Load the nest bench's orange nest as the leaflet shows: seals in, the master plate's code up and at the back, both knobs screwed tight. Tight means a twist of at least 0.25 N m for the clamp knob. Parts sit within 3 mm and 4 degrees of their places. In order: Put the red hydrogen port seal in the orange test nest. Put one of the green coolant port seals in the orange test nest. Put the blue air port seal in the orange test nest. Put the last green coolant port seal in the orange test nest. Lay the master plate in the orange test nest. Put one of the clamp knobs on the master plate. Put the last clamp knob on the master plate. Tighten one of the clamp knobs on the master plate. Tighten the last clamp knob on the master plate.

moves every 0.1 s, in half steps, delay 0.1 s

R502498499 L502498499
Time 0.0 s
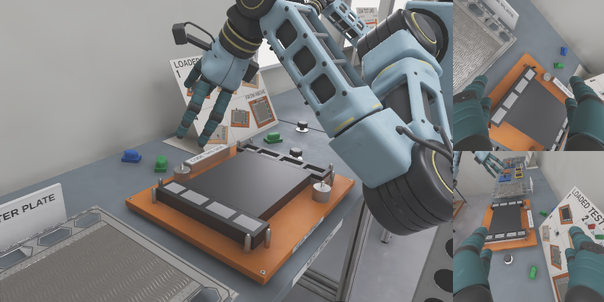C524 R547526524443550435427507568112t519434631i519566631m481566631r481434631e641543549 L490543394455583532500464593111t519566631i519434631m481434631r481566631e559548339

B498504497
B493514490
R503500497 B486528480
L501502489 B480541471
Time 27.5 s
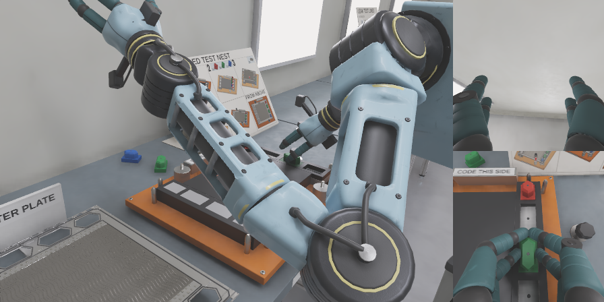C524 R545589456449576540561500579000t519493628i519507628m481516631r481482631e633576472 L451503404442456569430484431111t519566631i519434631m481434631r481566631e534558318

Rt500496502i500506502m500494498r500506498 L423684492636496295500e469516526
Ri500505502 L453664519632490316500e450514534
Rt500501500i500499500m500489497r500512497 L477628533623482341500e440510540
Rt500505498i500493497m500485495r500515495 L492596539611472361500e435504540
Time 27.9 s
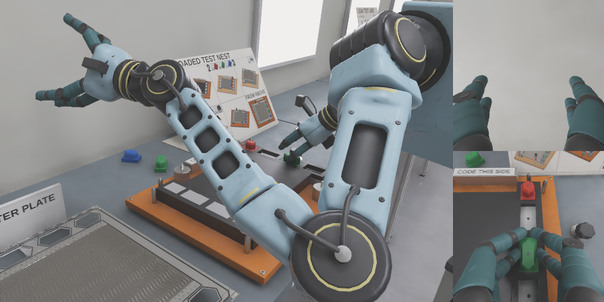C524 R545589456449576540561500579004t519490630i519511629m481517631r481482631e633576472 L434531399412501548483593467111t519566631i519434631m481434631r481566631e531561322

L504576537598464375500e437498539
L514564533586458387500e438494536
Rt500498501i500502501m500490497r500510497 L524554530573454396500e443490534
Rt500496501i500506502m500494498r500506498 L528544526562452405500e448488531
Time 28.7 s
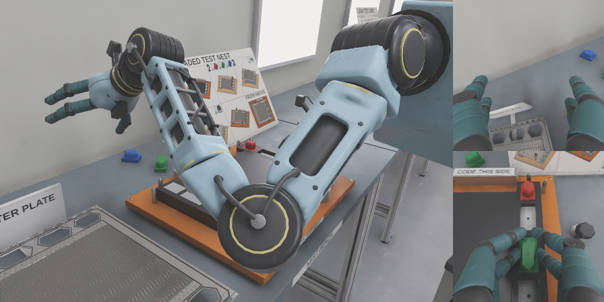C524 R545589456449576540561500579005t519490629i519511629m481517631r481482631e633576472 L438555409434563542570531564111t519566631i519434631m481434631r481566631e513560334

Rr500515495 L524510503518468458500e476490515
Ri500497499 L520506503512476468500e482490512
Rt500496502i500506502m500494498r500506498 L516504500506484478500
hold
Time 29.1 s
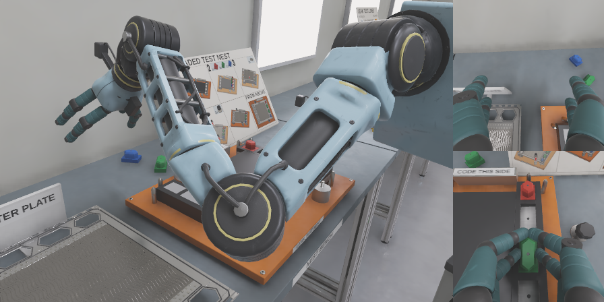C524 R545589456449576540561500579000t519493628i519507627m481516631r481482631e633576472 L442557410445574538561504579111t519566631i519434631m481434631r481566631e509558336

Ri500505502
Rt500502499i500497499m500489496r500512496
Rt500505498i500492498m500485495r500515495
Ri500493497
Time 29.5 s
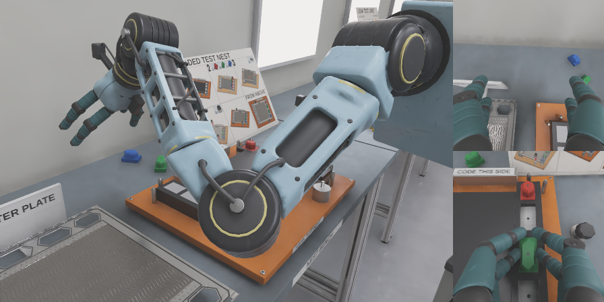C524 R545589456449576540561500579005t519490630i519511629m481517631r481482631e633576472 L443558410448577537558500581111t519566631i519434631m481434631r481566631e508558337

Rr500515495
Rt500498501i500502501m500491497r500510497
Rt500496501i500506502m500494498r500506498
Ri500505502 L504496500
Rt500501499i500499499m500489496r500512496
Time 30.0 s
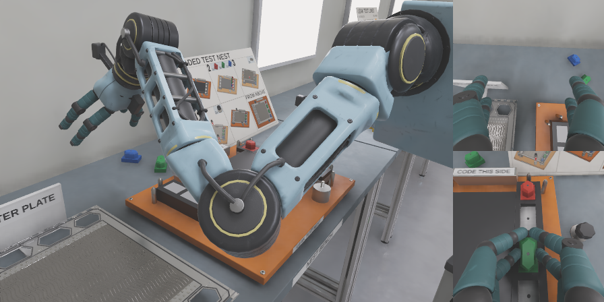C524 R545589456449576540561500579003t519491629i519510629m481517631r481482631e633576472 L443558410448577537558500581111t519566631i519434631m481434631r481566631e508558337

Rt500505498i500493497m500485494r500516494
Rr500515495
Rr500515495
Ri500497499
Rt500496502i500506502m500494498r500506498
L503500505500498500500t500493500i500507500m500507500r500493500
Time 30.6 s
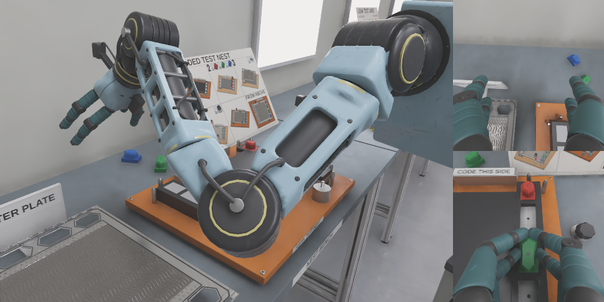C524 R545589456449576540561500579000t519493628i519507627m481516631r481482631e633576472 L444557410448577537558500581111t519566631i519434631m481434631r481566631e508558337

Rt500490503i500511503m500500499r500500499 L501508527501494502500t500488500i500512500m500512500r500488500
R503492501t500483502i500517503m500510500r500491500 L497516557502488504500t500489500i500512500m500512500r500488500
R503468501t500479501i500520502m500515500r500486500 L494528588503482505500t500489500i500511500m500511500r500489500
R505446509498502501500t500484500i500516501m500514500r500487500e476492506 L490534610504478507500t500489500i500511500m500511500r500489500
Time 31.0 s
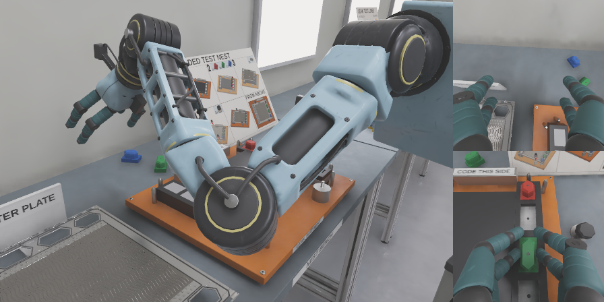C524 R545589456449576540561500579018t519483631i519517630m481519631r481480631e633576472 L443559413446576536556500583095t519555631i519444631m481444631r481556631e506557338

R518438536498504501500e491488521 L490540622505474509500t500489500i500511500m500511500r500489500
R533448569500506500500e519484535 L489542629506474511500t500489500i500511500m500511500r500489500
R546462600500508500500e551482547 L491542633506474511500t500489500i500511500m500511500r500489500
R555474616e573478549 L493540636506474511500t500489500i500511500m500511500r500489500
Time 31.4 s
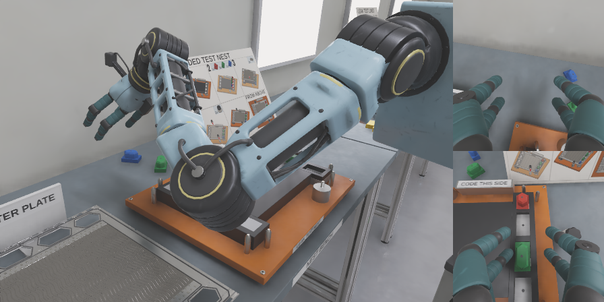C524 R547581461450577540563501578049t519467631i519532631m481532631r481468631e633574475 L440566432439574528543501590069t519542631i519456631m481456631r481544632e499557352

R557482624500508500500e583474548 L493540636506474511500t500494500i500511500m500511500r500489500
R558486626502508499500e588470543 L492540635506474511500t500495500i500505500m500505500r500495500
R558486626502508499500e587466539 L491544633504474511500t500496500i500505500m500505500r500495500
R558486626503508501500e587462534 L493552625504476511500t500495499i500506499m500506499r500494499
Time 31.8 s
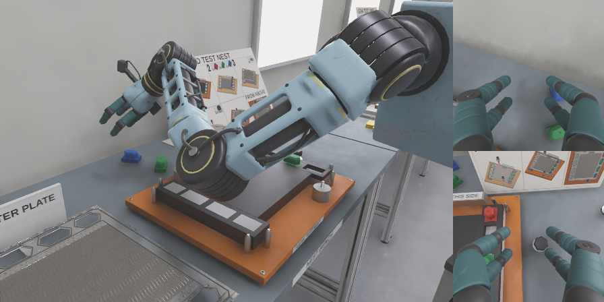C524 R556577481451577542566501575050t519467631i519533631m481533631r481467631e646570483 L438573454432570520528500596048t519532631i519468632m481468632r481532632e499560375

R559486625503508501500e584458529 L496566605503482510500t500491498i500514497m500514497r500486497
R558486626503508501500e580456525 L499576578504488507500t500500499i500501500m500501500r500499500
R558486623500508500500e573454521 L502574545t500502500
R556484622500508500500e566454516 L502562520504496503500t500504501
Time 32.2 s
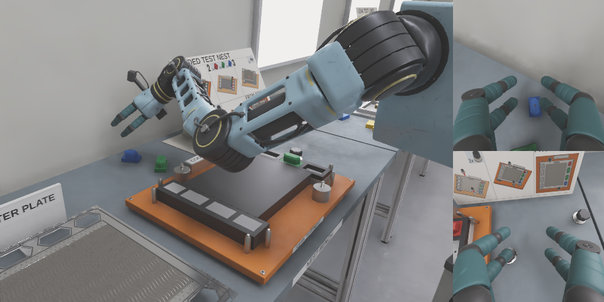C524 R565575503453577544569500573050t519467631i519533631m481533631r481467631e660564488 L436583473426567512516501599032t519525630i519476630m481476630r481524630e504558395

R554484614502508499500e556456515 L503540505r500503500
R549486606
R540490585503506501500
R531492565
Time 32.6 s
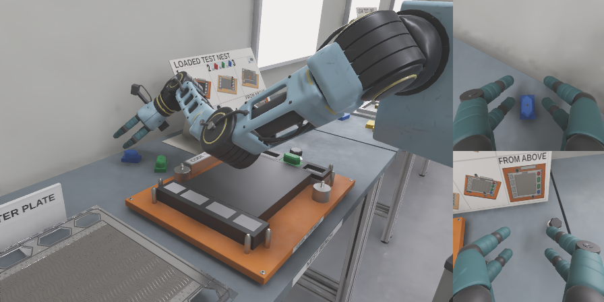C524 R574573522455577546572500570050t519467631i519533631m481533631r481467631e671556491 L436591475425566511514499599041t519529631i519471631m481471631r481529631e506559398

R518494538
hold
hold
hold
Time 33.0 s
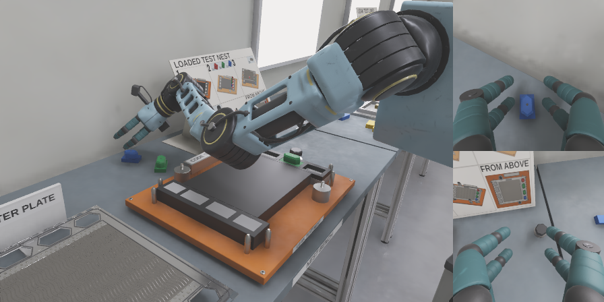C524 R578572531456576547573500569050t519467631i519533631m481533631r481467631e674553491 L436592475425566511514499599041t519529631i519471631m481471631r481529631e506559398

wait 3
R500500496 L498500496
hold
hold
L501498497
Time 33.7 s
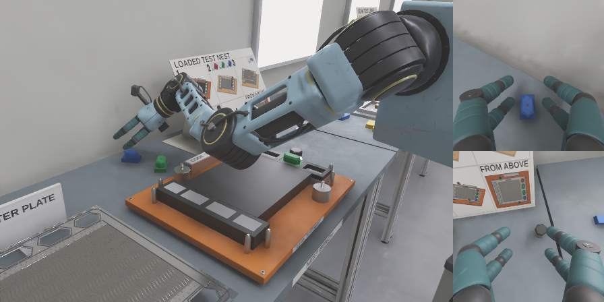C524 R578572531456576547573500569050t519467631i519533631m481533631r481467631e674553491 L436592475425566511514499599041t519529631i519471631m481471631r481529631e506559398

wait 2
L501502497t500499500i500502500m500502500r500499500
L501516497500498500500t500497499i500505499m500505499r500496499
L501534497500494500500t500492498i500513497m500513497r500488497
L503542496500494500500t500497500i500505499m500505499r500496500
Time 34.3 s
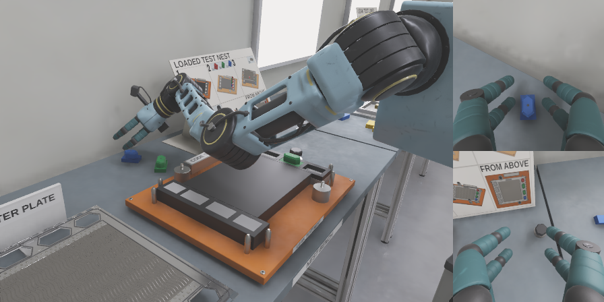C524 R578572531456576547573500569050t519467631i519533631m481533631r481467631e674554491 L436593475425566511514499599039t519528631i519473631m481473631r481528631e506559398

L503540496500494500500t500493499i500510497m500510497r500490498
L503526496500496500500t500503501i500494501m500494501r500504501
Lt500503501r500505501
hold
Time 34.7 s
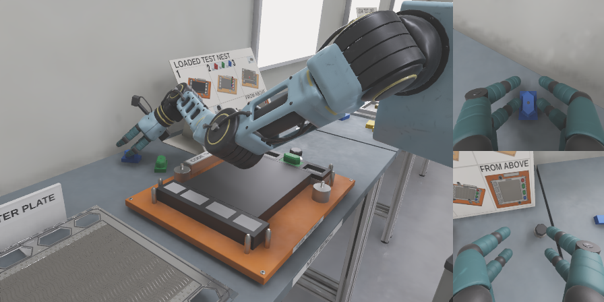C524 R578572531456576547573500568050t519467631i519533631m481533631r481467631e674554491 L436599475425566509511499599024t519522630i519481629m481481629r481520629e508559400

hold
hold
L502500499t500488500i500511500m500511500r500489500
hold
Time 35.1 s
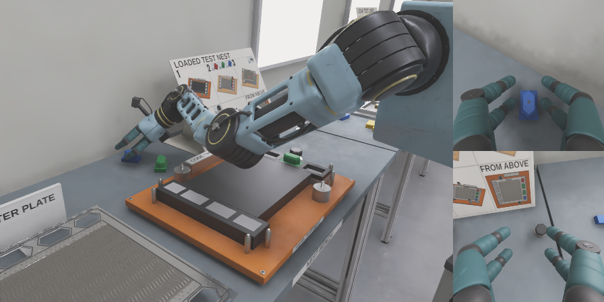C524 R578572531456576547573500569050t519467631i519533631m481533631r481467631e674554491 L436600475425566508510499599035t519525631i519474631m481474631r481526631e508559400

Lt500489500i500511500m500511500r500489500
L501498497i500504500m500504500r500499500
L501496497t500499500i500499500m500501500r500499500
L501494497t500497499i500504499m500506498r500493498
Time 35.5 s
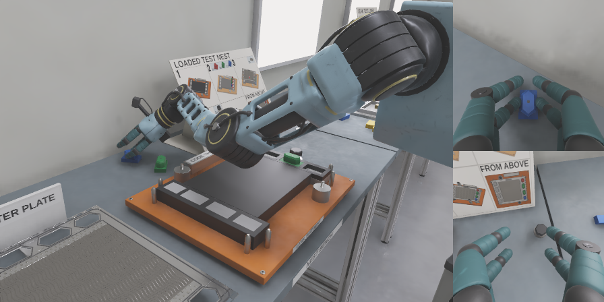C524 R578572531456576547573500569050t519467631i519533631m481533631r481467631e674553491 L436600475425566508510499599011t519513631i519485631m481482632r481519632e508559400

L501482497t500494497i500509497m500511496r500488496
L501464497t500493497i500512496m500514495r500485495
R501498497 L501442497m500514495r500486495
L501424497i500504498
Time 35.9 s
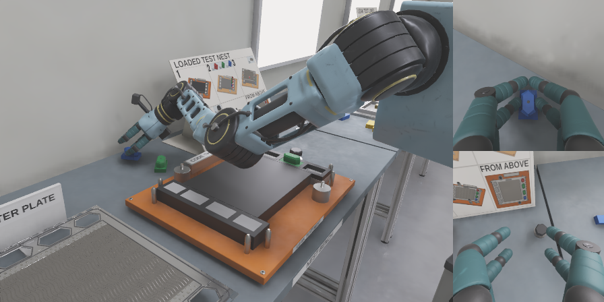C524 R578572531456576547573500569050t519467631i519533631m481533631r481467631e674554491 L436596475425566508510499599000t519507629i519493628m481483631r481517631e508559400

L500414496t500501500i500499500m500509496r500491496
L499414498t500504501i500494501m500505498r500495498
L499426498
L501442497t500499500i500501500m500510497r500490497
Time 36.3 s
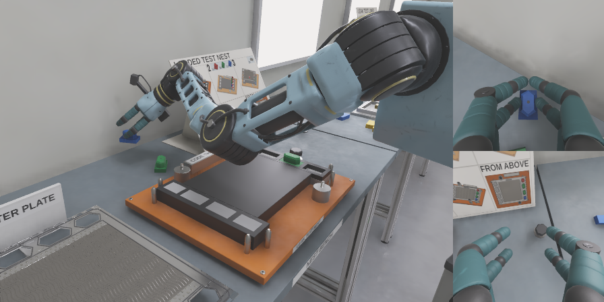C524 R578572531456576547573500569050t519467631i519533631m481533631r481467631e674554491 L436583475425566508511499599002t519509629i519491629m481482631r481517631e506558399

L501462497t500496498i500507497m500514495r500486495
Le492490502
Li500504498
hold
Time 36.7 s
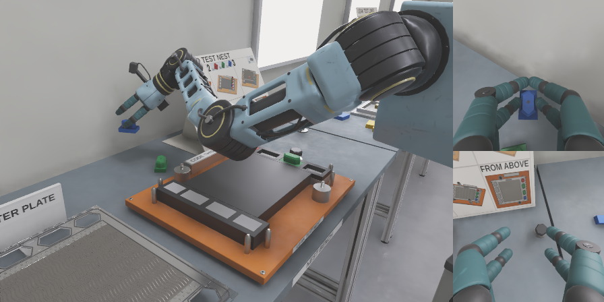C524 R578572531456576547573500569050t519467631i519533631m481533631r481467631e674554491 L436577475425566508510499599000t519507628i519494627m481483631r481517631e505556400

Lt500504502i500494502m500505498r500495498
hold
R501496497 L501494497t500502501i500497502m500507498r500493498
R501486497e496486502 L501484497t500497499i500504499m500512496r500488496e502484504
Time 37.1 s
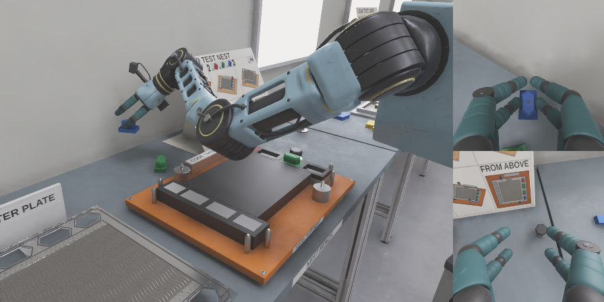C524 R578572531456576547573500569050t519467631i519533631m481533631r481467631e674554491 L436577475425566508510499599004t519510630i519489629m481482631r481517631e504555400

R501470497e496470500 L501470497t500495498i500507497m500514495r500486495e502468504
R501452497e496454502 L501452497e502450504
R501438497e493446504 L503438496e500442504
R501432497e493444504 L503432496t500501501i500499501m500509497r500491497e498440505
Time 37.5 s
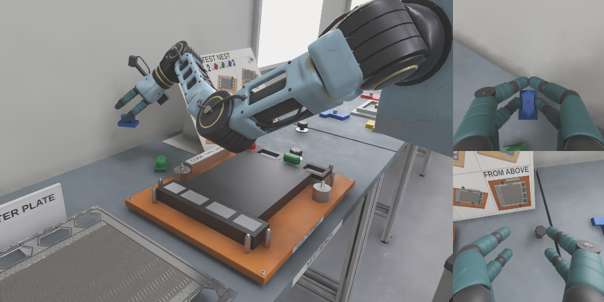C524 R578567531456576547573500568050t519467631i519533631m481533631r481467631e674550491 L436572475425566508510499599000t519507628i519494627m481483631r481517631e504551400

R501436497e493444504 L501436497t500504502i500494503m500505499r500495499e498440505
R502442499e495446503 L501442497e500442504
R502444499e496448502 L501444497t500500499i500500499m500510497r500491497e500442504
R502446499e496448500 L501446497t500496498i500507497m500514495r500486495e500444504
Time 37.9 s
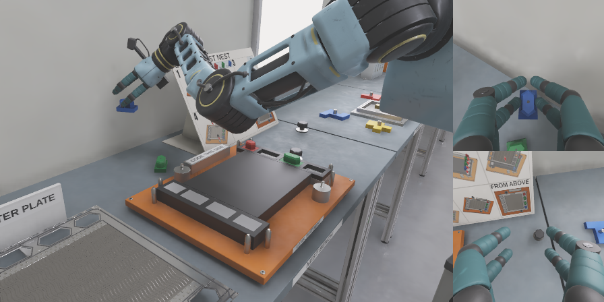C524 R578556531456576547573500569050t519467631i519533631m481533631r481467631e673540492 L436561475425566508510499599005t519510630i519489630m481482631r481518631e504542400

R501446497e496448500 L501446497i500507497e500444504
R501446497e496448502 L501446497e500444504
R501448497e496448502 L501446497i500502499e500446504
R501452497e497450499 L502452499t500502501i500496501m500507497r500493497e502448504
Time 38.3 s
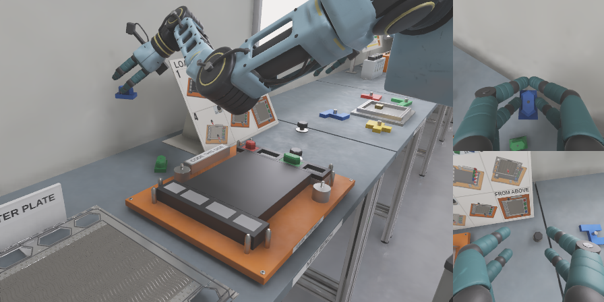C524 R577547531456576547573500568050t519467631i519533631m481533631r481467631e673531491 L436552475425566508510499599000t519507628i519494627m481483631r481517631e504533400

R503464496e499454498 L501462497t500504501i500494502m500505498r500495498e503452501
Lt500502500i500497501m500507497r500493497
Lt500497499i500504499m500513496r500487496
R502496499500500500500 Li500506498m500514495r500486495
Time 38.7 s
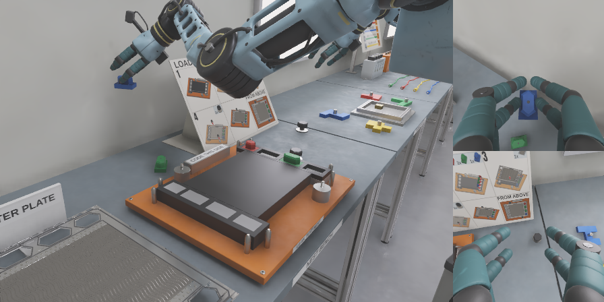C524 R578542531456576547573500568050t519467631i519533631m481533631r481467631e674524491 L436547475425566508510499599004t519510629i519490629m481482631r481517631e504525400

L502498499
hold
hold
L505498497t500504502i500494502m500505499r500495499
L520502491500502500500
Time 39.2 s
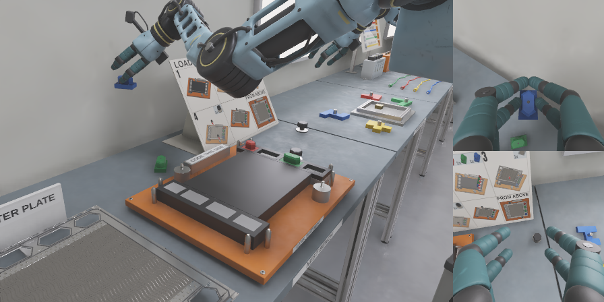C524 R578542531456576547573500568050t519467631i519533631m481533631r481467631e674523491 L436547475425566508510499599000t519507628i519493628m481483631r481517631e504525400

L542508486500506500500t500502501i500497501m500507498r500493498
L571516479500508500500t500497498i500505498m500512495r500488495
L594522476500512500500t500495498i500507497m500514495r500486495
L612528471500514500500t500496498
